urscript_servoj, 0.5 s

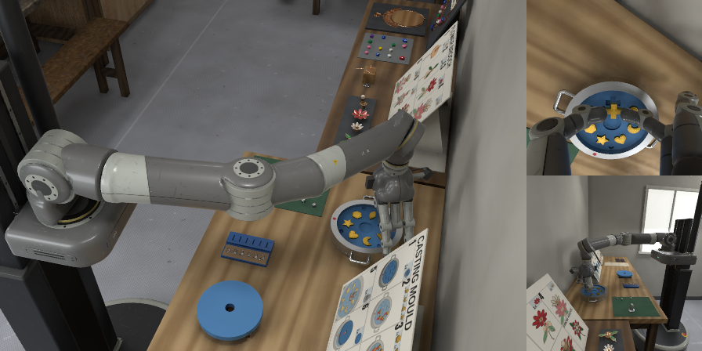R joints 1 91 85 51 124 -105 -29, 731 298 50, 0 -3 -100, 38 -93 3, 19, tips 0 -23 158, 30 111 168, 0 19 160, -30 111 168. Torso joints 784. Camera 658 -706 1122, -17 70 -69, 97 23 -1
servoj([0.0199, 1.5860, 1.4797, 0.8937, 2.1685, -1.8274, -0.5084])
rq_move(223)
set_thumb([0.000, -0.023, 0.158])
set_index([0.030, 0.111, 0.168])
set_middle([0.000, 0.019, 0.160])
set_ring([-0.030, 0.111, 0.168])
set_torso([0.784])

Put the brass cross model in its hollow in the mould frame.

servoj([0.0147, 1.5949, 1.4723, 0.8867, 2.1501, -1.8105, -0.5255])
rq_move(248)
set_thumb([0.000, -0.020, 0.157])
set_index([0.030, 0.116, 0.163])
set_middle([0.000, 0.017, 0.159])
